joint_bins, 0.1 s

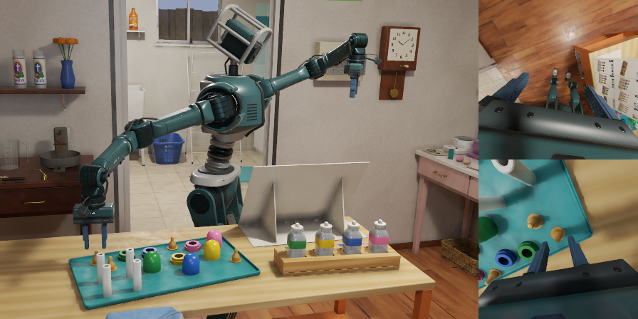R joints 108 137 -108 49 -97 78 -21, -145 -746 67, 0 0 -100, -90 -45 0, 38. L joints 115 30 -82 74 -74 115 -131, 494 176 457, 0 0 -100, 0 -100 0, 110. Torso joints 491. Base. Camera 636 -1941 689, -27 93 -25, 96 29 3

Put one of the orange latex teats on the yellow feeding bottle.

134 126 122 121 127 124 125 88 128 128 128 128 128 128 128 255 128 128 128 128
